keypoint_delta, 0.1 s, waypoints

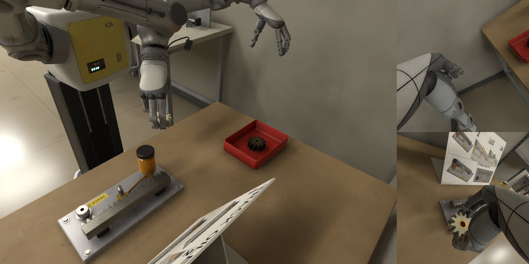R -96 394 578, 0 100 1, -4 1 -100, 46, tips 13 19 134, 25 81 136, 7 81 135, -12 47 60. L 254 332 945, 0 100 0, -80 0 60, 104, tips 9 10 133, 25 -112 135, 7 -113 135, -11 -113 131. Base. Camera 542, 1 61 79, 100 -1 0

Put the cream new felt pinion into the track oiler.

R465486431514500479482499515t501517497i500492499m499491498r500499500 L499500499501499501501499501 B500500500
